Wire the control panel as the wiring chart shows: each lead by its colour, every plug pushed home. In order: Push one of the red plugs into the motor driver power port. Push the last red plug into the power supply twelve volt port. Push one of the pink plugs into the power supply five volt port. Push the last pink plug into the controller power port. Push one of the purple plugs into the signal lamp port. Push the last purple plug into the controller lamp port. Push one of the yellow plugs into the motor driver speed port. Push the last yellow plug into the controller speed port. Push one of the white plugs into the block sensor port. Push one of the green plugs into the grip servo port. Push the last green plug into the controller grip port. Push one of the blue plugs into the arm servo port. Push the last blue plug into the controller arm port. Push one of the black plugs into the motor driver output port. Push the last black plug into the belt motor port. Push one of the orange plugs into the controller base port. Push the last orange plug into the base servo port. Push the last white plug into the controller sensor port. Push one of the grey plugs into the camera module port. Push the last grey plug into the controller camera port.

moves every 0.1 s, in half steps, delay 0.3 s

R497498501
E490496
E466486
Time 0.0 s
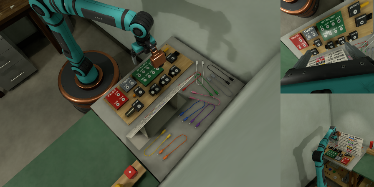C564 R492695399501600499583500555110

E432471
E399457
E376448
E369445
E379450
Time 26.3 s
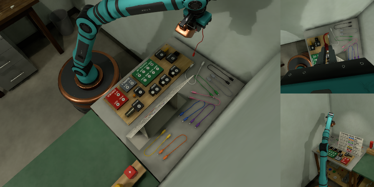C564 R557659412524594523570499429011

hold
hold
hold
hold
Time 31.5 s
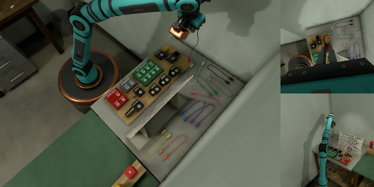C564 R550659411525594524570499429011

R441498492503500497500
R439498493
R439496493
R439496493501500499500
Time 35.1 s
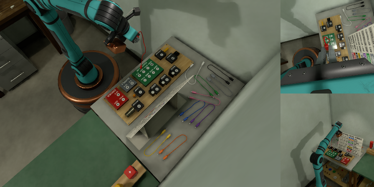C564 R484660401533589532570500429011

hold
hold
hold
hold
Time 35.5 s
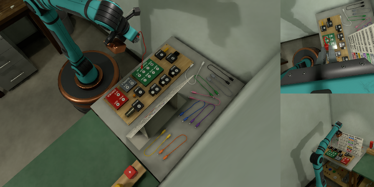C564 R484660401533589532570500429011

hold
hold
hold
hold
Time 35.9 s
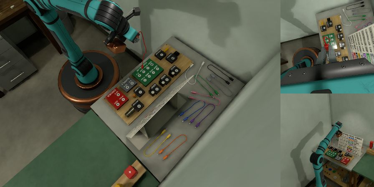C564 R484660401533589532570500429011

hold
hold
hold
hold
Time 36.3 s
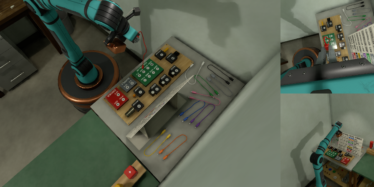C564 R484660401533589532570500429011

hold
hold
hold
hold
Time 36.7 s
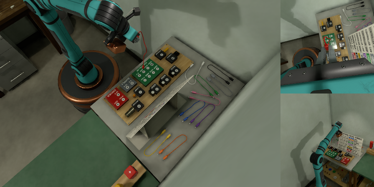C564 R484660401533589532570500429011

hold
hold
hold
hold
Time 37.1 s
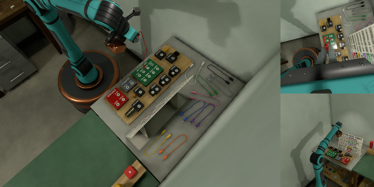C564 R484660401533589532570500429011

hold
hold
hold
hold
hold
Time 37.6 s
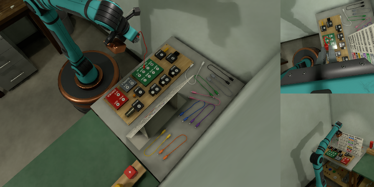C564 R484660401533589532570500429011

hold
R499500501
R500502503
R504506504501500499500
R507510507
R511516511503500497500
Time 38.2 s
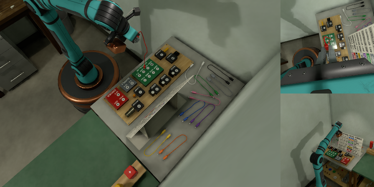C564 R484660401533589532570500429011

R514520514
R517524517503500497500
R520528517503500494500
R518530515503500494500
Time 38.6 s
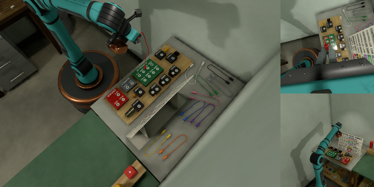C564 R486663402534588533570500429011

R511530511504500496500
R504532504504500496500
R497532497506500494500
R489534492506500494500
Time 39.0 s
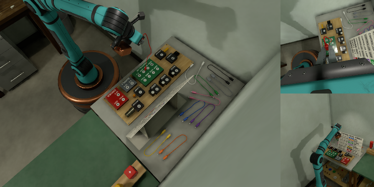C564 R490668405536586535570500429011

R479534485506500494500
R472536480506500494500
R466538475504500493500
R465538473506500494500
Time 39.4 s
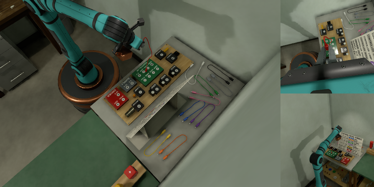C564 R490675404539584538570500429011

R463540472506500494500
R466540472506500494500
R465540470506500494500
R466538472506500494500
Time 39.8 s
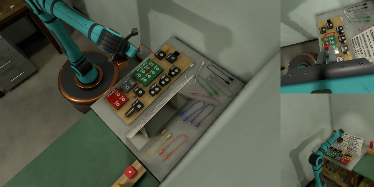C564 R484682399542581541570500429011

R463538472506500494500
R465538470506500494500
R465540470506500494500
R467540470506500494500
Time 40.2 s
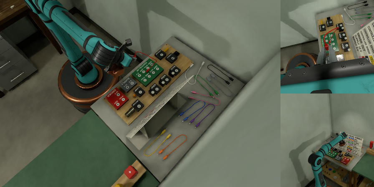C564 R479689394545578544570500429011

R466540472506500494500
R465540473504500496500
R465540473504500496500
R465540473506500494500
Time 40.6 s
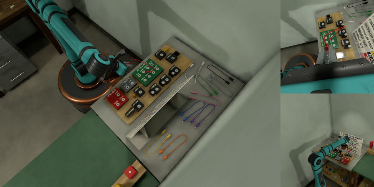C564 R472697388548574548570500429011

R466542475506500494500
R467542476506500494500
R469544477504500496500
R469544478504500496500
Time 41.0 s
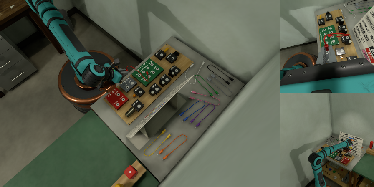C564 R466705383551570550570500429011

R467544479504500496500
R467544479506500494500
R466546478506500494500
R466546478506500494500
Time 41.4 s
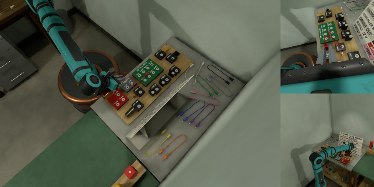C564 R460713378553567552570500429011

R466546478504500496500
R467544479504500496500
R469544480504500496500
R473542482504500496500
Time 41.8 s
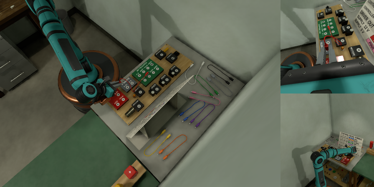C564 R454722374555563555570500429011

R477540486503500497500
R482538490503500497500
R486534494
R491530497
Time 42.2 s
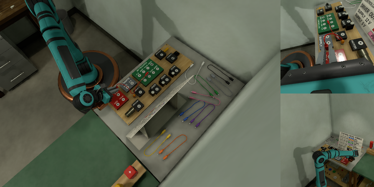C564 R449730370557559556570500429011

R497526500
R499522501
R499516501
R499510501
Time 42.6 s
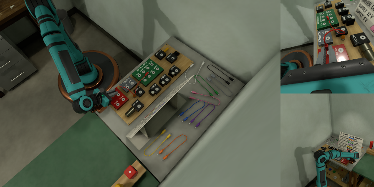C564 R446737369558558557570500429011

R500506500
hold
hold
hold
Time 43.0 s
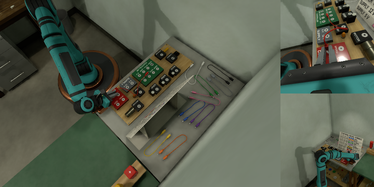C564 R446740369558558557570500429011

hold
hold
R500498503
hold
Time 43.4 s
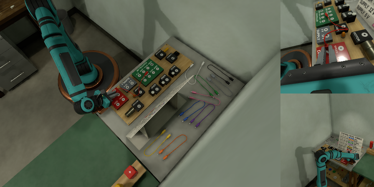C564 R446740369558558557570500429011

R500500503
hold
hold
hold
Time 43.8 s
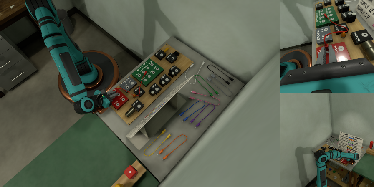C564 R447741369558558557570500429011

hold
R500500503
R501502501
R501504501501500499500
R501504501
R500504503
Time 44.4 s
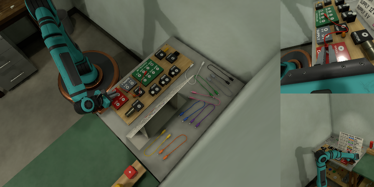C564 R447741369558558557570500429011

R500504503500500497500
R500504503
R500504503
hold
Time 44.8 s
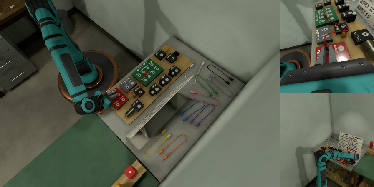C564 R447742369558558557570500429011

R500502503
R499502501
R499502501
R499502501
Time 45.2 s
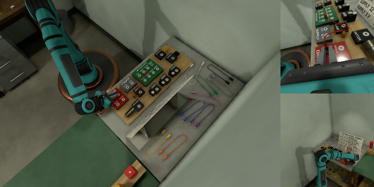C564 R447743369559557557570499429011

hold
R500502503
hold
R500502500
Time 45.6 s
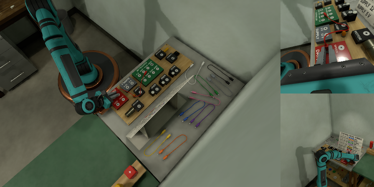C564 R447744369559557557570499429011

R500502500
R500504500
hold
R499498501
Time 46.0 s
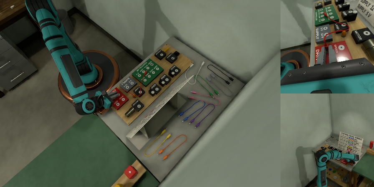C564 R447744369559557558570499429011

hold
hold
hold
hold
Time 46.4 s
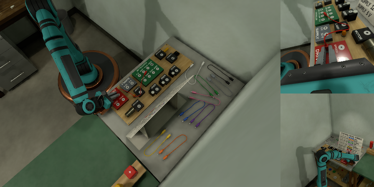C564 R447745369559557558570500429011

hold
hold
hold
R500498500
R500500500
hold
R500500500500500500500
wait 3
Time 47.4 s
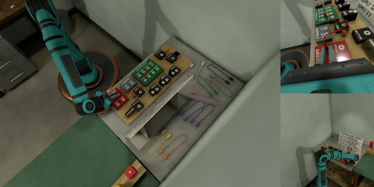C564 R447745369559557558570500429011

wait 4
R500502500
hold
R500504500
hold
hold
hold
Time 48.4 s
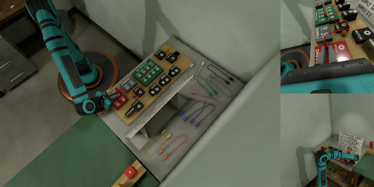C564 R447745369559556558570500429011

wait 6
R500504500
hold
hold
R500504500
hold
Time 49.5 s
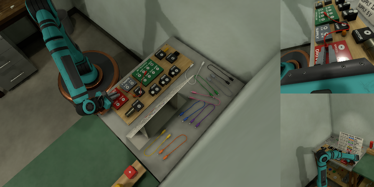C564 R447745369559556558570500429011

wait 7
R500504500
R500506500
hold
R501506501
hold
hold
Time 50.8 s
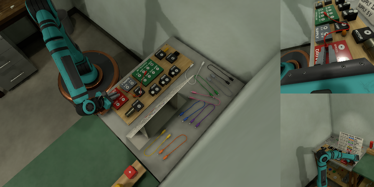C564 R447745369559556559571500429011

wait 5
R499504501
hold
R499506501
R500506503
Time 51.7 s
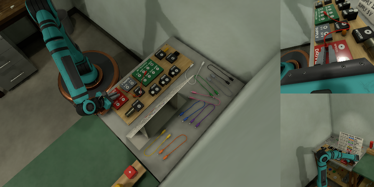C564 R447746369559556558570500429011

hold
hold
hold
hold
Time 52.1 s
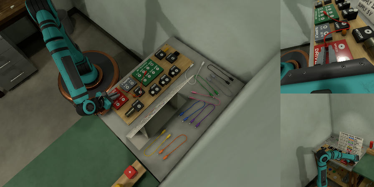C564 R447746369559556558570500429011

hold
hold
hold
hold
R500506503
R500508503
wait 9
R500506503
R500504503
hold
R499502501
R501500501
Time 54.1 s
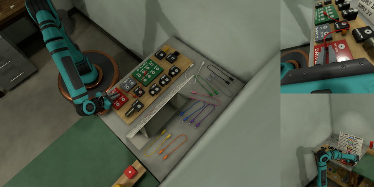C564 R447746369559555558570500429011

R500498503
hold
R499496501
hold
R500494500
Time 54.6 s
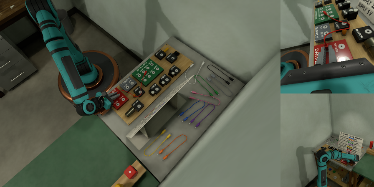C564 R447746369559556558570500429011

hold
hold
hold
hold
